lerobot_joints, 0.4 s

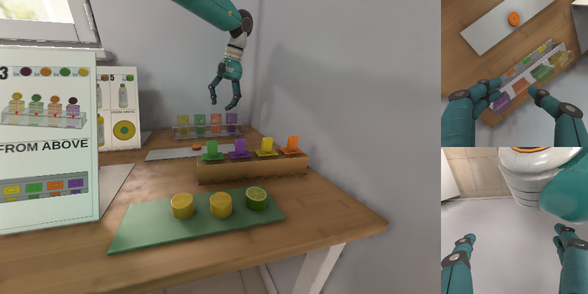R joints 161 -4 48 135 22 103 -7, 131 -310 431, 21 -9 -97, 44 90 1, 126, tips 0 -75 146, 12 74 147, -12 74 147. L joints 121 85 -114 79 -80 82 130, 515 516 140, -11 24 -97, -42 87 26, 43, tips 0 31 145, 12 -29 146, -12 -30 147. Torso joints 411. Base. Head 52 24. Camera 157 72 215, 57 72 -41, 78 -62 0
{"right_j1.pos": 160.8, "right_j2.pos": -4.0, "right_j3.pos": 48.4, "right_j4.pos": 135.1, "right_j5.pos": 22.1, "right_j6.pos": 102.7, "right_j7.pos": -6.7, "right_grip.pos": 100, "right_thumb_x.pos": 0.0, "right_thumb_y.pos": -74.9, "right_thumb_z.pos": 145.6, "right_index_x.pos": 11.5, "right_index_y.pos": 73.7, "right_index_z.pos": 146.7, "right_middle_x.pos": -11.5, "right_middle_y.pos": 73.7, "right_middle_z.pos": 146.7, "left_j1.pos": 121.5, "left_j2.pos": 85.3, "left_j3.pos": -113.8, "left_j4.pos": 78.8, "left_j5.pos": -79.6, "left_j6.pos": 81.7, "left_j7.pos": 129.8, "left_grip.pos": 34, "left_thumb_x.pos": 0.0, "left_thumb_y.pos": 31.0, "left_thumb_z.pos": 145.1, "left_index_x.pos": 11.5, "left_index_y.pos": -29.0, "left_index_z.pos": 146.0, "left_middle_x.pos": -11.5, "left_middle_y.pos": -30.2, "left_middle_z.pos": 146.7, "t1.pos": 411.4, "forward.pos": 0.0, "left.pos": 0.0, "turn_left.pos": 0.0, "pan.pos": 51.6, "tilt.pos": 24.0}

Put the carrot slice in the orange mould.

{"right_j1.pos": 160.7, "right_j2.pos": -4.0, "right_j3.pos": 48.4, "right_j4.pos": 135.1, "right_j5.pos": 22.1, "right_j6.pos": 102.8, "right_j7.pos": -6.7, "right_grip.pos": 100, "right_thumb_x.pos": 0.0, "right_thumb_y.pos": -74.9, "right_thumb_z.pos": 145.6, "right_index_x.pos": 11.5, "right_index_y.pos": 73.6, "right_index_z.pos": 146.8, "right_middle_x.pos": -11.5, "right_middle_y.pos": 73.6, "right_middle_z.pos": 146.8, "left_j1.pos": 116.3, "left_j2.pos": 81.4, "left_j3.pos": -113.1, "left_j4.pos": 70.8, "left_j5.pos": -69.2, "left_j6.pos": 96.1, "left_j7.pos": 103.6, "left_grip.pos": 35, "left_thumb_x.pos": 0.0, "left_thumb_y.pos": 31.2, "left_thumb_z.pos": 145.1, "left_index_x.pos": 11.5, "left_index_y.pos": -29.1, "left_index_z.pos": 145.6, "left_middle_x.pos": -11.5, "left_middle_y.pos": -30.8, "left_middle_z.pos": 146.6, "t1.pos": 411.4, "forward.pos": 0.1, "left.pos": 0.0, "turn_left.pos": 0.0, "pan.pos": 51.6, "tilt.pos": 24.0}
